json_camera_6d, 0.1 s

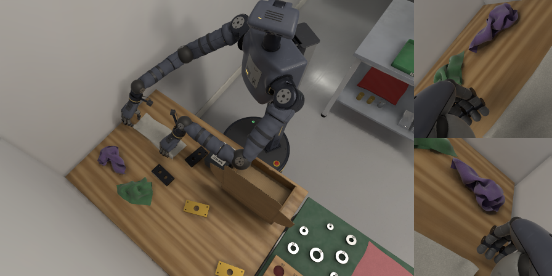R -400 -93 1538, 4 44 90, -67 67 -30, 35, tips 15 22 124, 21 72 125, 4 72 125, -13 72 122, -28 74 109. L -195 54 1455, 5 44 90, 88 -45 18, 36, tips 15 -21 124, 21 -72 125, 4 -72 125, -13 -72 122, -27 -74 109. Base. Camera 1386, -5 -44 -89
{"right": {"position": [-0.400, -0.093, 1.538], "rotation": [0.739, 0.590, -0.325, -0.673, 0.675, -0.304], "gripper": 0.035, "thumb": [0.015, 0.022, 0.124], "index": [0.021, 0.072, 0.125], "middle": [0.004, 0.072, 0.125], "ring": [-0.013, 0.072, 0.122], "little": [-0.028, 0.074, 0.109]}, "left": {"position": [-0.195, 0.054, 1.455], "rotation": [-0.477, -0.778, 0.410, 0.878, -0.446, 0.176], "gripper": 0.036, "thumb": [0.015, -0.021, 0.124], "index": [0.021, -0.072, 0.125], "middle": [0.004, -0.072, 0.125], "ring": [-0.013, -0.072, 0.122], "little": [-0.027, -0.074, 0.109]}, "base": [0.000, 0.000, 0.000]}

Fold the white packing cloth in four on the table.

{"right": {"position": [-0.394, -0.108, 1.523], "rotation": [0.739, 0.589, -0.327, -0.672, 0.676, -0.302], "gripper": 0.035, "thumb": [0.015, 0.021, 0.125], "index": [0.021, 0.073, 0.125], "middle": [0.004, 0.072, 0.125], "ring": [-0.013, 0.072, 0.122], "little": [-0.028, 0.075, 0.109]}, "left": {"position": [-0.193, 0.043, 1.439], "rotation": [-0.431, -0.801, 0.417, 0.901, -0.408, 0.147], "gripper": 0.035, "thumb": [0.015, -0.021, 0.124], "index": [0.021, -0.072, 0.125], "middle": [0.004, -0.072, 0.125], "ring": [-0.013, -0.072, 0.122], "little": [-0.028, -0.074, 0.110]}, "base": [0.000, 0.000, 0.000]}
